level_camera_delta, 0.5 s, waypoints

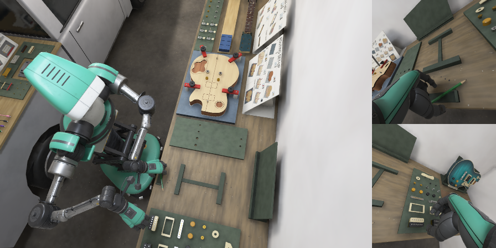R -280 1096 83, 0 100 1, 79 1 -61, 28, tips 15 25 124, 21 68 125, 4 69 125, -12 69 122, -27 71 109. L -247 1281 309, 0 100 0, -98 0 -20, 30, tips 19 -13 126, 20 -76 128, 5 -41 65, -12 -66 118, -27 -85 110. Base. Camera 1303, -7 90 43, 100 8 0

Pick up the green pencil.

R500500500500500500501t500500501i499500500m500500500r500501500l500501500 L500500500500500500541t496525497i495470496m501497509r503526450l505546450 B500500500
